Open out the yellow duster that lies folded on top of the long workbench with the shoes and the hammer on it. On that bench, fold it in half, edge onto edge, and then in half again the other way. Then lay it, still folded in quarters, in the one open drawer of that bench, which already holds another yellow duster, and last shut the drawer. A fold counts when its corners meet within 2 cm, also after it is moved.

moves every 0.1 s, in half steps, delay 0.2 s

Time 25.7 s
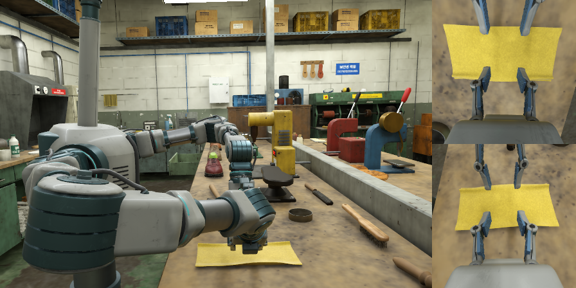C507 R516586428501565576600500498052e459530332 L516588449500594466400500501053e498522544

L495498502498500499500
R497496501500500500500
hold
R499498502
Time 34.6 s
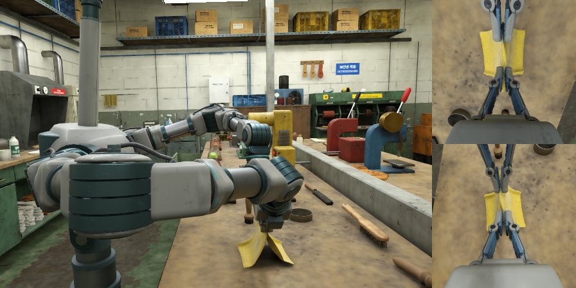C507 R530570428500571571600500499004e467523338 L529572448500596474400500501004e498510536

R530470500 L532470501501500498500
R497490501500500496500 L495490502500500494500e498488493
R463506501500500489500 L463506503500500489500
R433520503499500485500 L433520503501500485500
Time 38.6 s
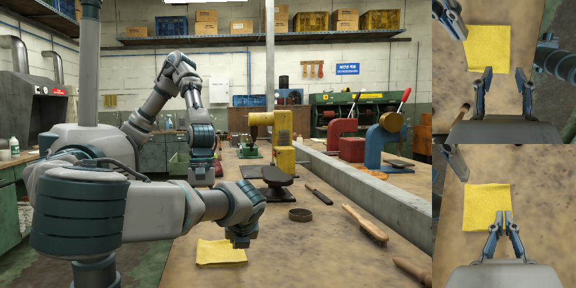C507 R511583430499571571600501500004e460527333 L489574450500598481400500501046e468466515

R498524489 L504498495509500499503
R498510495 L504498495508500501500
R498498499 L506498496510500502500e513512481
R497482501 L506500496511500500500
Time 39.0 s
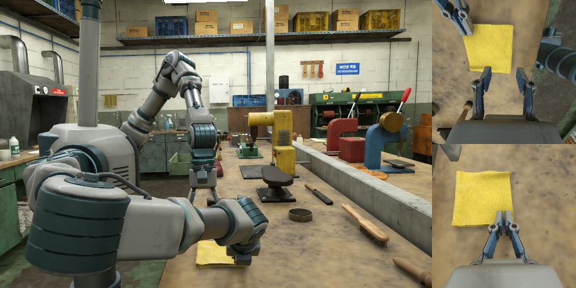C507 R512592427500570571600500499003e460530332 L491574448500599489400500501050e468467511

R497460497498500499510 L507500494509500499500
R496438482 L505498493509500499500e510512480
R497428463498500499518 L502498494509500499503e514516484
R494434442493500502500 L504500491505500498503
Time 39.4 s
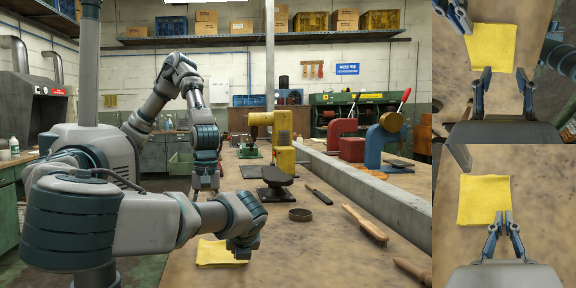C507 R512586426500571571600500499010e458529332 L493575446500600497400500501050e469468506

R491444426487500501510e456484481 L502502488
R488452419483500500500e453484482 L503502486500500500500
R487458414480498501509 L501504485
R487462414480498503500 L501504485
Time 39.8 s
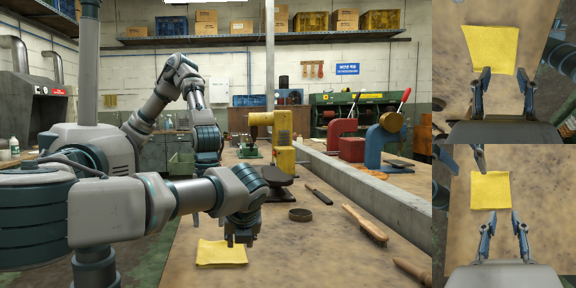C507 R511573412501575566600500499031e449526327 L494575444500600500400500501053e470470503

R490460413478500500509 L503502486e516518491
R488462412478500500500 L501504485
R488460412478498500509 L503502486
R487462416480498501500 L503502486
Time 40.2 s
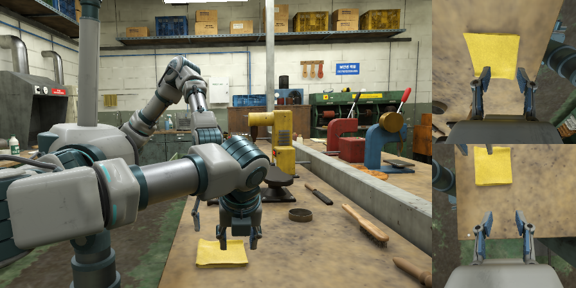C507 R508565393501584554600500499047e440525324 L495577440500600500400500501053e472473501

R489464421480500501505 L500502487
R491470433482500502500 L500502489
R492474446487500501500 L500500494
R494484470491500501500 L501500498
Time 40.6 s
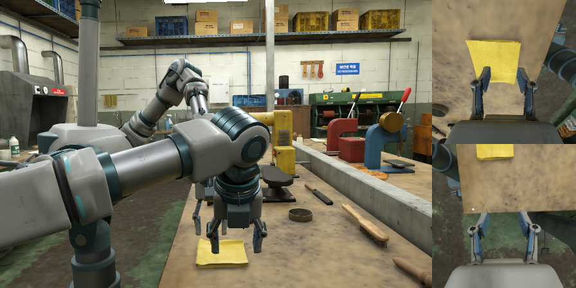C507 R506558375501591542600500499059e434525322 L495578437500600500400500501053e474475498

hold
hold
hold
L497496501
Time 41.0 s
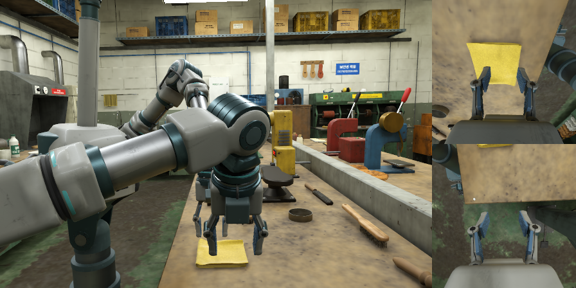C507 R506556369500593538600500499059e433525322 L496578436500600500400500501053e474476497

hold
R497496501
L497496503
hold
hold
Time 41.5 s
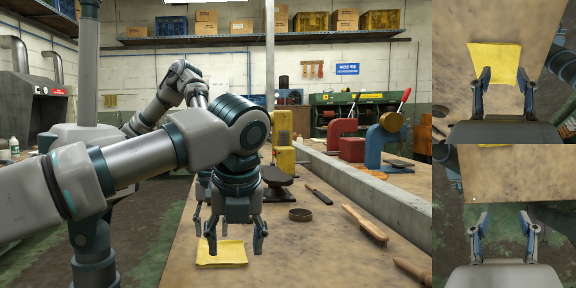C507 R506556369500593538600500499059e433525322 L496578436500600500400500501053e474476497

hold
L499512508
L500528517
L500544523
L501550526500498500500
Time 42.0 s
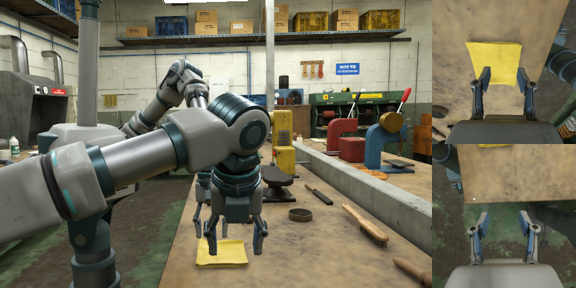C507 R506555369500593538600500499059e433525322 L496580437500600500400500501053e474476497

L501548526
L500540522
L498526512
L498516506
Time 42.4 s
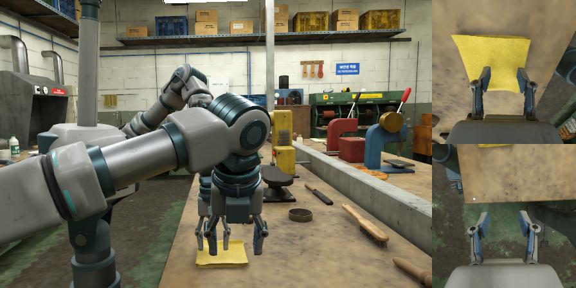C507 R506556369500593538600500499059e433525322 L496591442500600500400500500053e477480496

L497508503
L497506503498500499497
R499498502 L499506502500500500508
Le500506489
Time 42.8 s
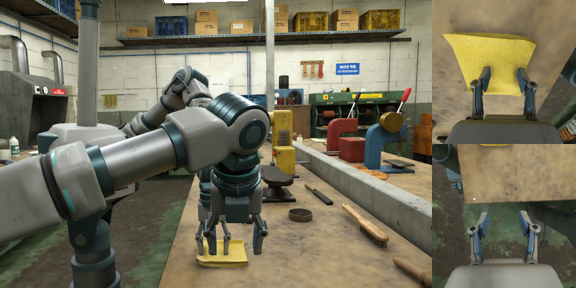C507 R506555369500593538600500499059e433525322 L496594443500600500400500500053e478481495

L497506503500500500490
L497506503500500500490
L497506503500500500504
L499508504500500500508
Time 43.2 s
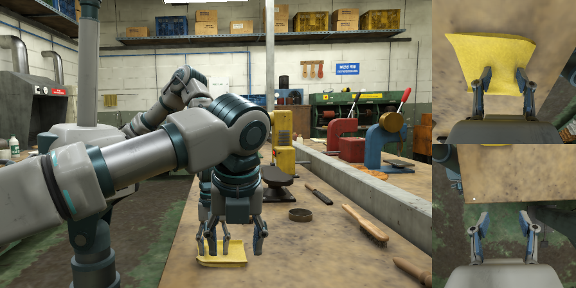C507 R506556369500593538600500499059e433525322 L496594442500600499400500500046e478481495

hold
hold
hold
L501502503502500501490
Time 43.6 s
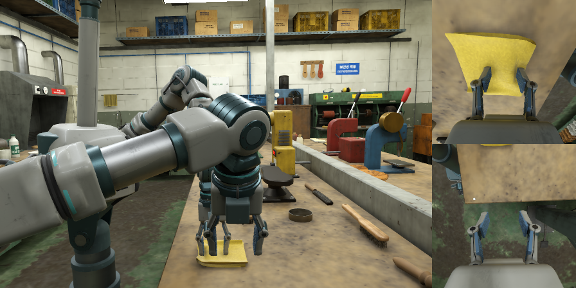C507 R506556369500593538600500499059e433525322 L496594442500600499400500500052e478481495

L507500503502500501490
L509502504500500500490
L512502502500500500490
L512500502500500500490
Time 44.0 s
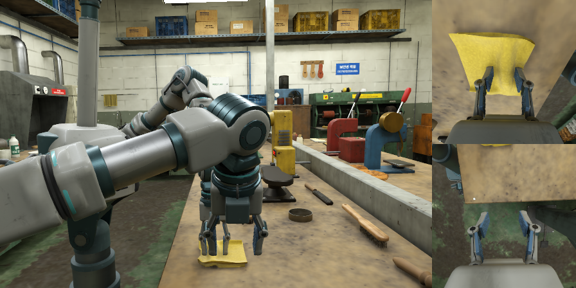C507 R506556369500593538600500499059e433525322 L497594443500600500400500500043e478481495

L510502502500500500490e515516506
L512502502500500500490
L512502502500500500490
L512502502500500500490
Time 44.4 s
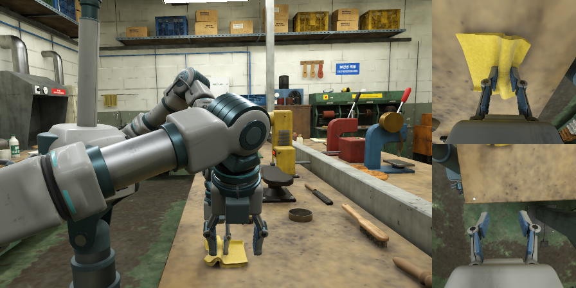C507 R506556369500593538600500499059e433525322 L500593442500600500400500500022e480483497

L509502504500500500492
L506498502500500500493
L501494503
hold
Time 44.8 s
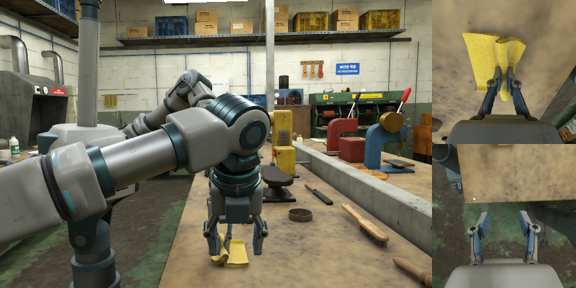C507 R506556369500593538600500499059e433525322 L503593443500600500400500500007e482484498

hold
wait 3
L499476502
L499448502
L502420505
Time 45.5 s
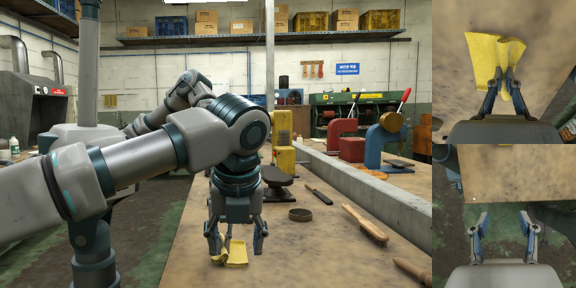C507 R506556369500593538600500499059e433525322 L503593443500600500400500500007e482484498

L505402508e480464531
L506394517
L504396529
L503408550
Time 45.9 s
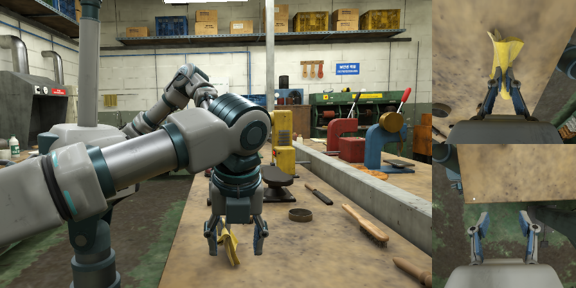C507 R506555369500593538600500499059e433525322 L504578443500600500400500500006e478477505

L503418567e483478573
L503434582e489490586
L504448593503500499500e488494589
L503460595e492504589
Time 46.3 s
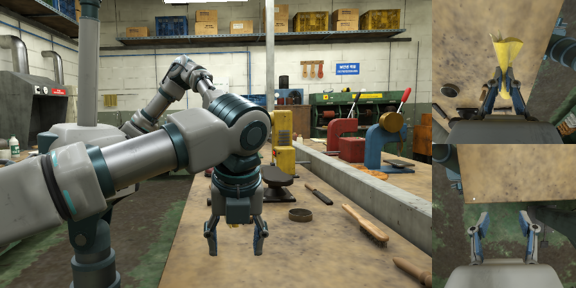C507 R506556369500593538600500499059e433525322 L505558453500600499400500500006e472469519

L501468588e496514584
L501476571e494512562
L502484552
L500490528
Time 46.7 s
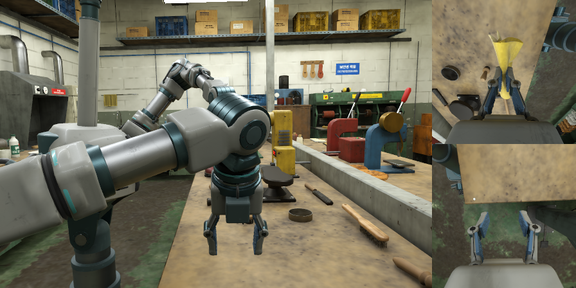C507 R506555369500593538600500499059e433525322 L505548472500600499400500500006e469470540

L497496507500500500500
hold
hold
hold
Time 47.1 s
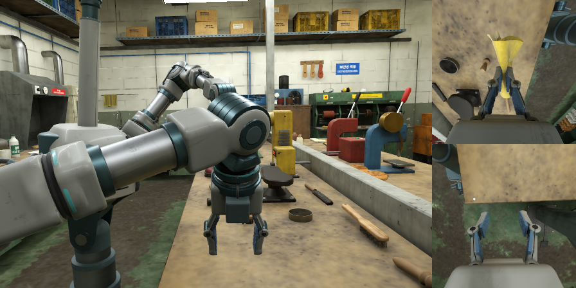C507 R506555369500593538600500499059e433525322 L506546479500600500400500500006e467470547

hold
L499498504
hold
L499498504
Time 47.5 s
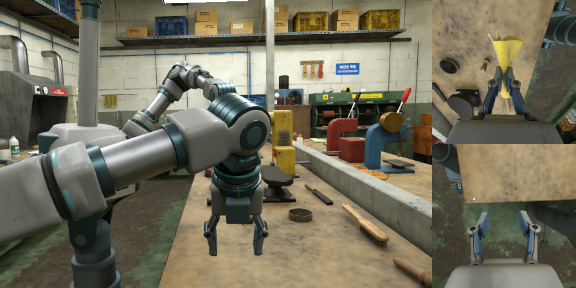C507 R506556369500593538600500499059e433525322 L506546479500600500400500500006e467470546

hold
hold
hold
B500502500
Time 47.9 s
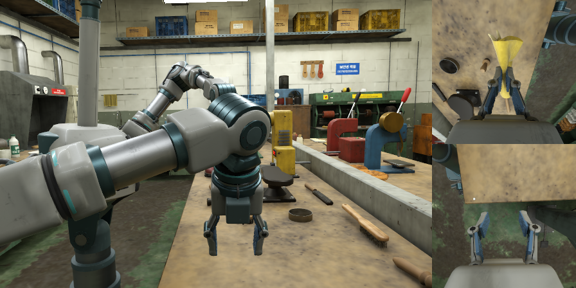C507 R506556369500593538600500499059e433525322 L506547479500600500400500500006e468470547

B499505500
B497508500
B496511500
B496514500
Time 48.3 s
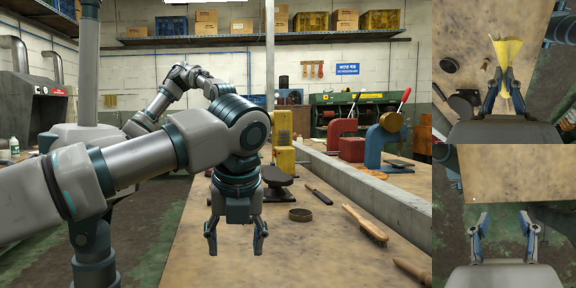C507 R506556369500593538600500499059e433525323 L506547479500600500400500500006e467470548

B495518500
B494521500
B493524500
B492527500
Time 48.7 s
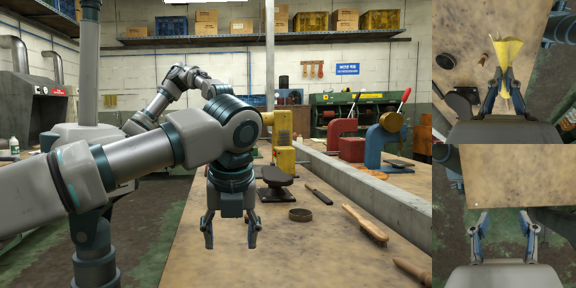C507 R504556374500593538600500499059e431525329 L504546484500600500400500500006e465470554

B491530500
B490532500
B489535500
B488538500
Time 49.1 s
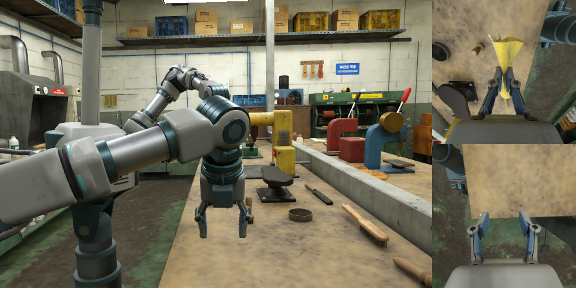C507 R501556387500593538600500499059e428525341 L501547497500600500400500500006e462470566

B488542500
B487544500
L498498506 B486547500
B485549500
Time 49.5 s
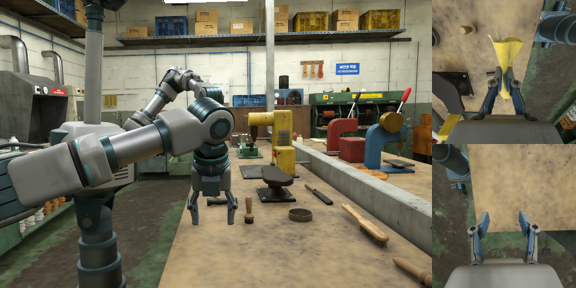C507 R496556401500593538600500499059e423525357 L496547511500600500400500500006e457470583

B485551500
B484553500
B483556500
B482558500
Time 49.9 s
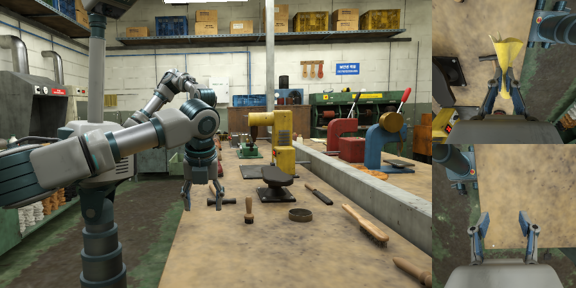C507 R490556425500593538600500499059e417525379 L490547536500600500400500500006e451470604

B482560500
B482561500
B481563500
B481565500
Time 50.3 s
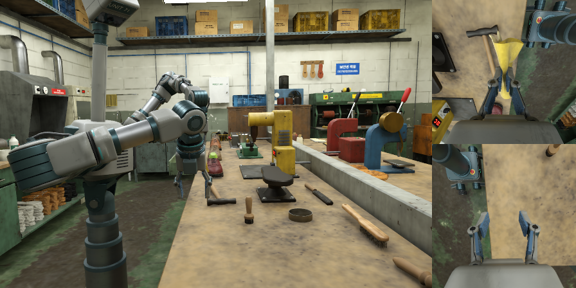C507 R482556451500593538600500499059e409525404 L482547561500600500400500500006e444470629

B480566500
B480568500
B479569500
B479570500
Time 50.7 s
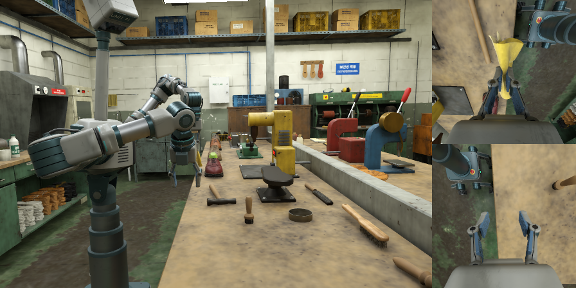C507 R474556479500593538600500499059e401525432 L474547589500600500400500500006e436470658

B479571500
B479571500
B478572500
B478572500
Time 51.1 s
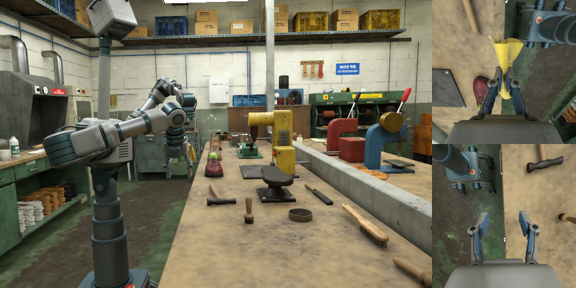C507 R466556510500593538600500499059e393525463 L466547620500600500400500500006e427470688

B478573500
B478573500
B478573500
B478573500
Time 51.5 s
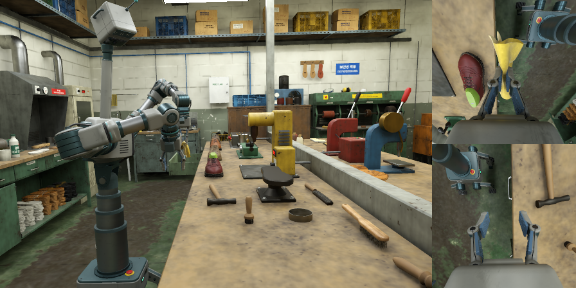C507 R457556542500593538600500499059e383525495 L456547652500600500400500500006e418470720

B479573500
B479572500
B478572500
B478571500
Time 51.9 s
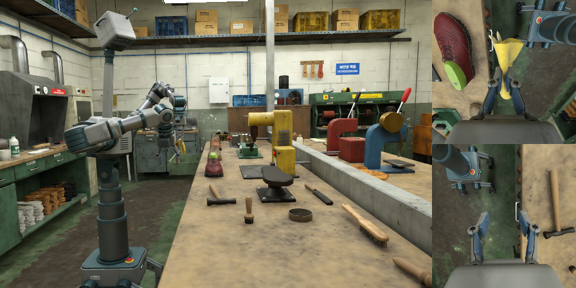C507 R447555574500593538600500499059e374525527 L447547684500600500400500500006e409470752

B479570500
B480569500
B480568500
B480567500
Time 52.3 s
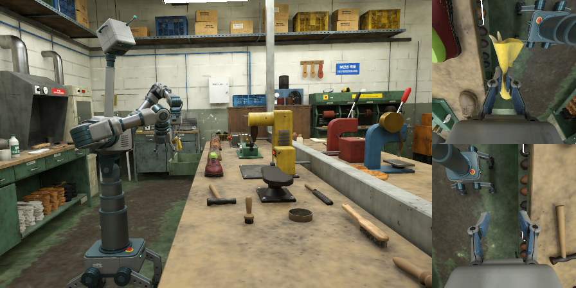C507 R438555605500593538600500499059e365525558 L438547716500600500400500500006e400470783

B480566500
B481564500
B481562500
B482560500
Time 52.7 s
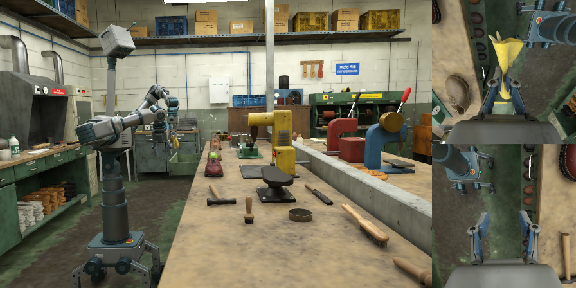C507 R431556631500593538600500499059e357525588 L431547741500600500400500500006e392470813

B483558500
B483557500
B483555500
B484553500
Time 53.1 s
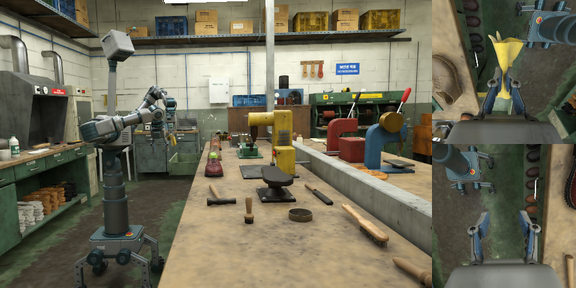C507 R423555659500593538600500499059e349525615 L423547769500600500400500500006e384470840

B485550500
B486547500
B487545500
B488542500
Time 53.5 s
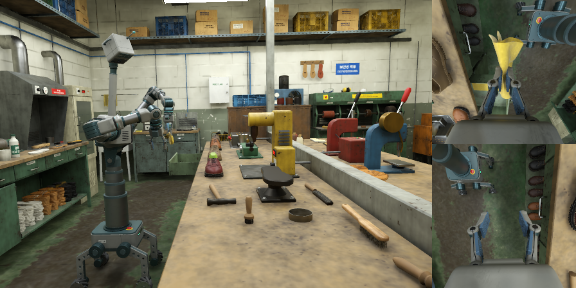C507 R416555685500593538600500499059e342525638 L416547796500600500400500500006e377470863

B488540500
B489537500
B490534500
B490531500
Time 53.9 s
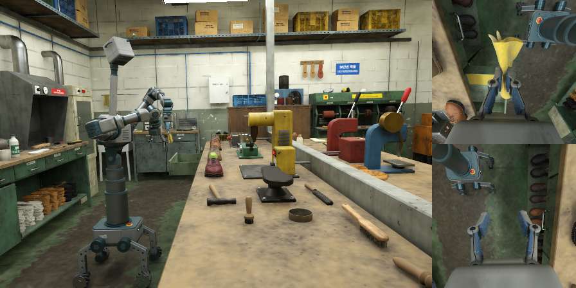C507 R411556704500593538600500499059e337525657 L410547814500600500400500500006e372470882

B491528500
B493525500
B494522500
B494519500
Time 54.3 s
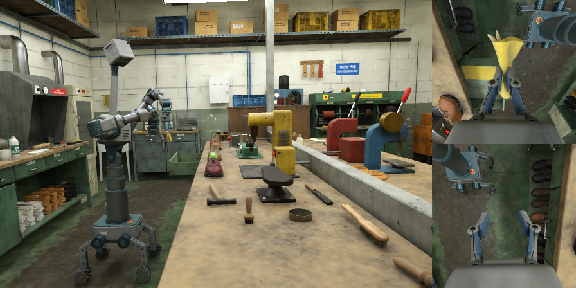C507 R406555718500593538600500499059e333525671 L406547828500600500400500500006e368470896

B495516500
B496513500
B497510500
B498506500
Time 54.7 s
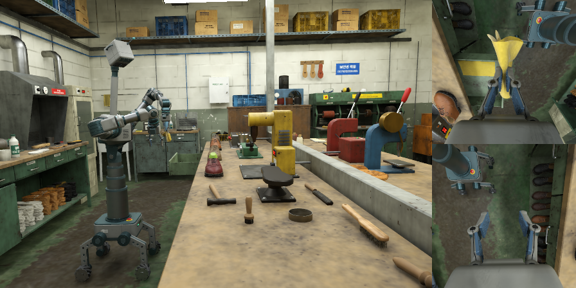C507 R404556726500593538600500499059e331525680 L404547836500600500400500500006e366470904

hold
hold
hold
hold
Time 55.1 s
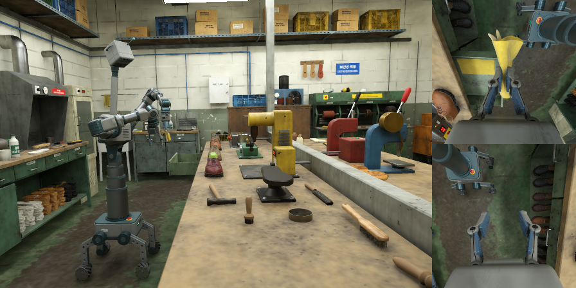C507 R403555730500593537600500499059e330525683 L403547840500600499400500500006e365470907

hold
hold
hold
hold
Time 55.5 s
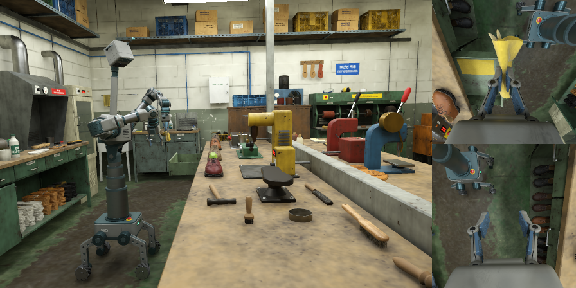C507 R403556729500593538600500499059e330525683 L403547839500600500400500500006e365470907

L502500529
L507504556
L512506581e500534568
L515508597e496542580
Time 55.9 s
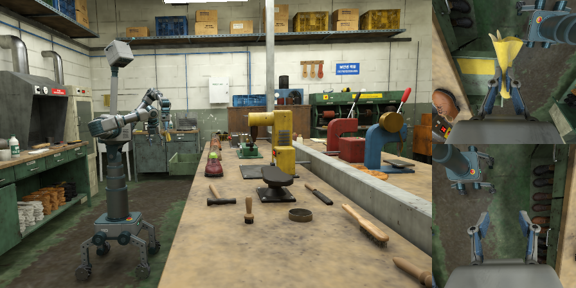C507 R403556729500593538600500499059e330525683 L403547842500600500400500500006e364471909

L517508603e493550583
L516508604e489556581
L516510604e483554573
L517510603e483558568
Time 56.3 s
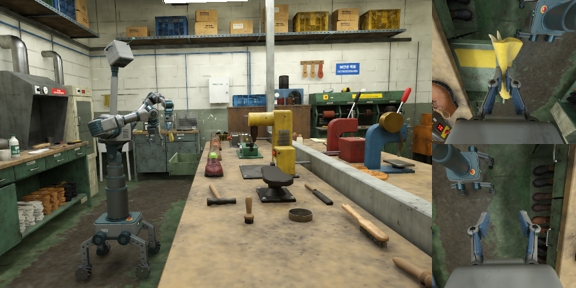C507 R403556730500593538600500499059e330525683 L407549861500600499400500500006e362479927

L518508601e479556563
L517508603e477556556
L517508603e477558551
L517510603503502499500
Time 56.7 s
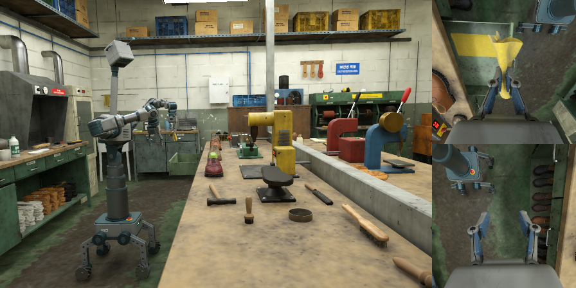C507 R403555730500593538600500499059e330525683 L410552883500600499400500500006e357492943

L520514601
L525518599
L533524594
L539532589
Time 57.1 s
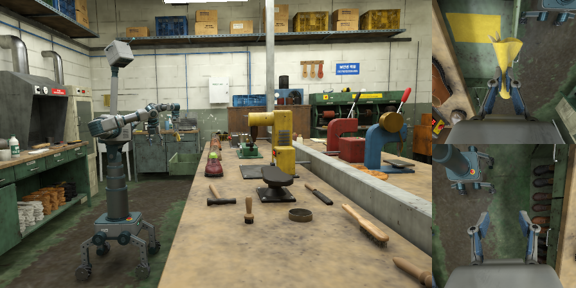C507 R403556730500593538600500499059e330525683 L414555905500600499400500501006e350504954

L546540583
L550544576
L549542568
L547540558501500498500
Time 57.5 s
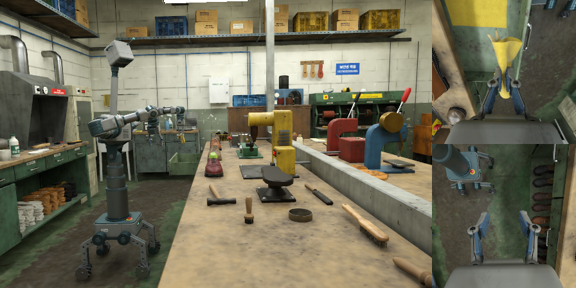C507 R403556730500593538600500499059e330525683 L423562925500600499400500501006e349510957

L536532546
L528522534
L515508518e515512495
hold
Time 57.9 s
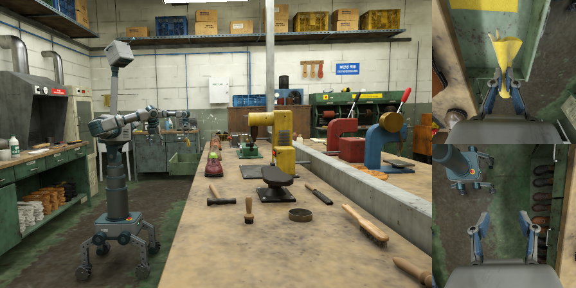C507 R403556730500593538600500499059e330525683 L431571937499600499400499501006e354514956

L498498499
hold
hold
hold
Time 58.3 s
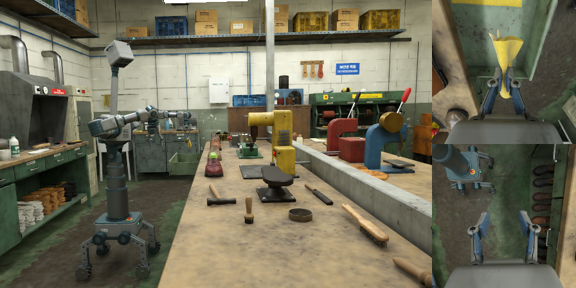C507 R403555730500593538600500499059e330526683 L434573940500600500400500501006e355515955

L499496497
L500496496
hold
L496496499
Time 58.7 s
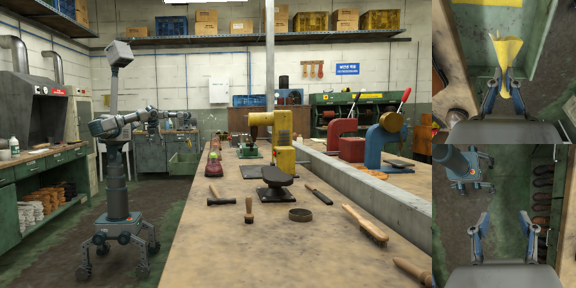C507 R403555730500593538600500499059e330526683 L434573940500600500400500501006e355515955

hold
hold
hold
hold
